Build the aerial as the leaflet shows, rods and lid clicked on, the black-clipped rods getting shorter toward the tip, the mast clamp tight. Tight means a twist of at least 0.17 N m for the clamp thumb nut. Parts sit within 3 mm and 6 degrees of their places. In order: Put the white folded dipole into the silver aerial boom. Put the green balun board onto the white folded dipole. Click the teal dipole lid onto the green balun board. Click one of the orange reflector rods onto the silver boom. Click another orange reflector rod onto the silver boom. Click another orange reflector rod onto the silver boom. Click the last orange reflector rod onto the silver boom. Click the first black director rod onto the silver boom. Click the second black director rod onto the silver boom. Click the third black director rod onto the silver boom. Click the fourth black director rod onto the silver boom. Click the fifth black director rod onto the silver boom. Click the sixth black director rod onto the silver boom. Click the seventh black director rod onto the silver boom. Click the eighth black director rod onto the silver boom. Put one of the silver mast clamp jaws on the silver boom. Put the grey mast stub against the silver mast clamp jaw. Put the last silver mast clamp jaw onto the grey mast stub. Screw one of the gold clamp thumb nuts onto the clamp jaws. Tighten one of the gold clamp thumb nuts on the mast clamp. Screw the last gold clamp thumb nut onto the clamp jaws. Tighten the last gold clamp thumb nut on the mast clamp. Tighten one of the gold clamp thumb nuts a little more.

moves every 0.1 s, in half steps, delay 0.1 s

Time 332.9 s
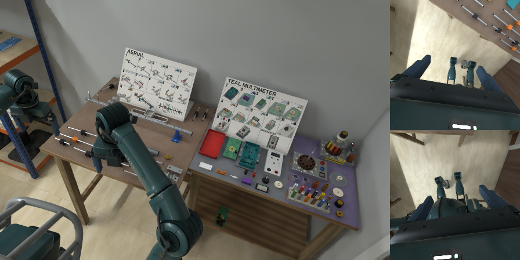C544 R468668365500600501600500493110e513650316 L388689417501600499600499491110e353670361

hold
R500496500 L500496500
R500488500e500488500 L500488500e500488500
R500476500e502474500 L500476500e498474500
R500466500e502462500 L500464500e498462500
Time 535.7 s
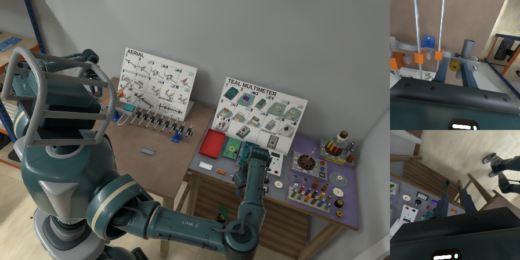C544 R576722390500600499409500458032e551665318 L403733531500600501405499532032e347676480

L500500500500394500500
L500500500500390500500
L500500500500392500500
L500500500500390500500
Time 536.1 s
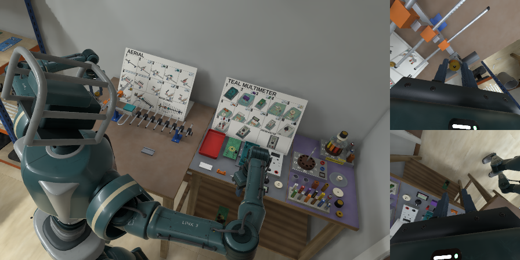C544 R577722390500600499409500458032e551665318 L403733531499600501410499457032e347676480

L500500502500388500500
L500500502500390500500
L500500500500390500500
L500500500500390500500
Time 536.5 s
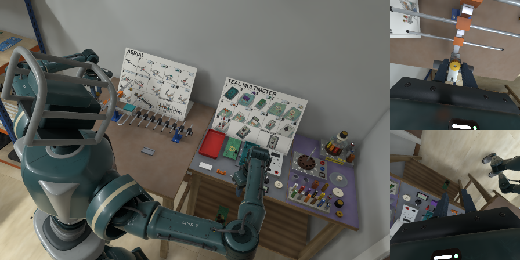C544 R577722390500600499409500458032e551665318 L402733530499600500471499404032e347676480

L500500500500390500500e502494502
L500500500500390500500
L500500500500390500500
L500500500500390500500
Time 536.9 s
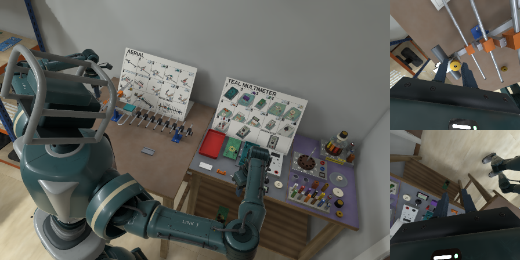C544 R577722390500600499409500458032e551664318 L402733530499600499551499414032e347676480

L502500500500390500500
L502500500500392500500
L500500500500390500500
L498500500500390500500
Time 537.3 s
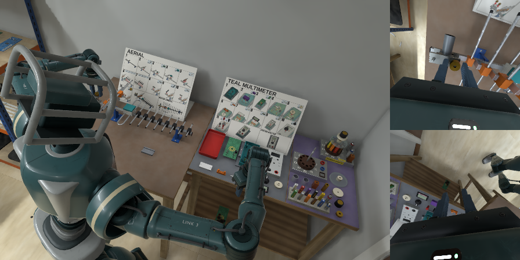C544 R577722390500600499409499458032e551664318 L403733529500600499598499479032e348676480

L498500500500390500500
L500500500500390500500
L502500500500390500500
Re498500500 L502500500500390500500e500494500
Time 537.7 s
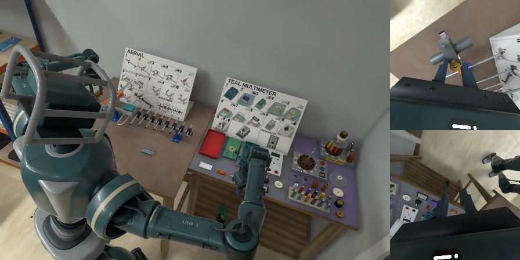C544 R577722390500600499409500458032e551664318 L404733529501600499582500558032e348676480

L500500500502390500500
L500498502502392500500
L498500500500390500500
L500500500500398500485
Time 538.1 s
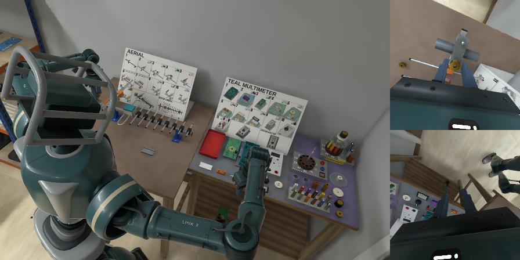C544 R577722390500600499409500458032e551664318 L404733530501600501513499599032e348676480

L500500500500436500500
L500500500500486500500
L500502500500544500500
L500502500500588500500
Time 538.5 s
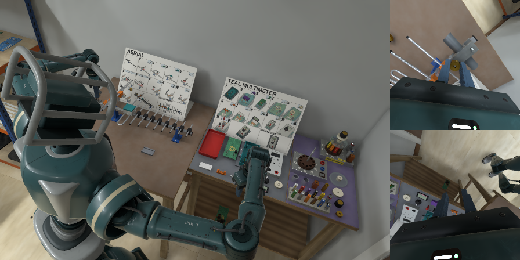C544 R577722390500600499409500458032e551664318 L404733530501600501481499598022e348676480

L500502500500606500500
L500502500500610500500
L500502500500610500500
Re498500500 L500502500500610500500e500494500
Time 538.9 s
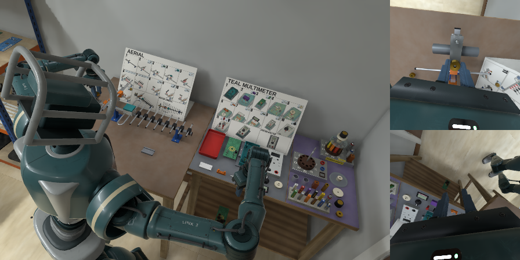C544 R577722390500600499409500458032e551664318 L404733530501600500556499583022e348676480

L500502500500608500500
L500502500500610500500
L500502500500610500500
L500500500498610500500
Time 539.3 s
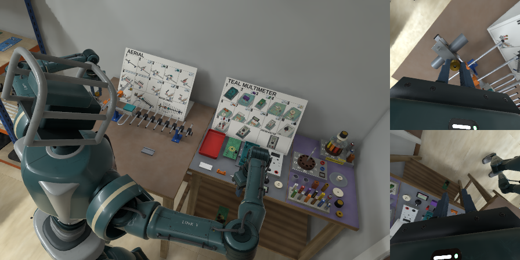C544 R577722390500600499409499458032e551664318 L403733529501600499599499515022e347676480

L500500500498610500500
L500500500500610500500
L500500500500610500500
L500500500500608500500
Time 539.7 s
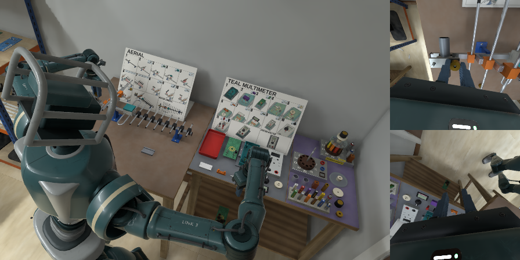C544 R577722390500600499409500458032e551664318 L403733529500600499578499438022e348676480

L500500500500608500500
L500500500500610500500e498496500
Re502508502 L500500500500610500500
L500500502500610500500
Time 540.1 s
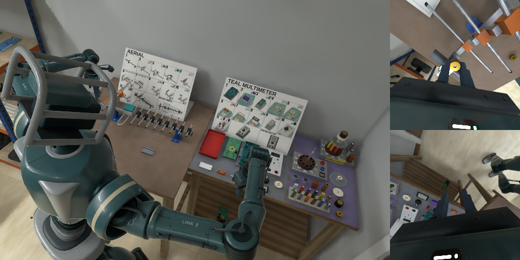C544 R577721390500600499409500458032e551664318 L402733530499600499508499400022e347676480

L500500502500610500500
L500500502500608500500
L500500502500610500500
Re498500500 L500500502500610500500e502492502
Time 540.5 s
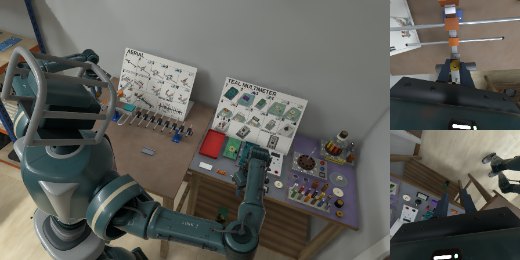C544 R576722390500600499409500458032e551665318 L403733531499600500432499427022e348677480

L500500502500610500500
L500500502500610500500
L500500500500608500500
L500500500500600500500
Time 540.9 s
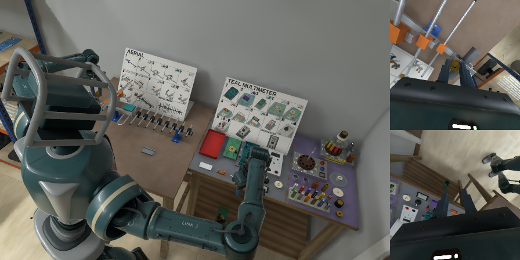C544 R576722390500600499409499458032e551665318 L403733531499600501400499501022e348676480

L500500500500562500500
L500500500500524500500
hold
hold
